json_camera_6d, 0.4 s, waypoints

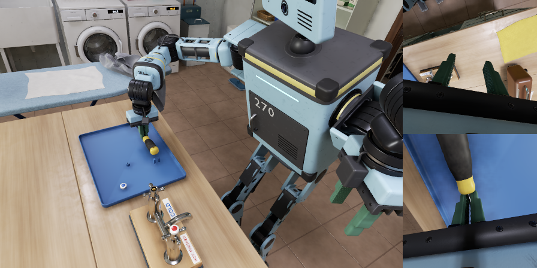R -231 6 1052, -8 77 63, -85 28 -45, 5. L 238 129 431, -8 78 63, -1 63 -78, 50. Base. Camera 1563, 9 -77 -63
{"right": {"position": [-0.231, 0.006, 1.052], "rotation": [0.521, 0.572, -0.633, -0.849, 0.275, -0.451], "gripper": 0.005}, "left": {"position": [0.238, 0.129, 0.431], "rotation": [0.996, 0.070, 0.048, -0.006, 0.627, -0.779], "gripper": 0.050}, "base": [0.000, 0.000, 0.000]}

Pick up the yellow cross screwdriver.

{"right": {"position": [-0.217, -0.009, 1.018], "rotation": [0.510, 0.543, -0.667, -0.857, 0.251, -0.451], "gripper": 0.000}, "left": {"position": [0.204, 0.104, 0.453], "rotation": [0.978, -0.056, 0.202, 0.191, 0.630, -0.753], "gripper": 0.050}, "base": [0.000, 0.000, 0.000]}
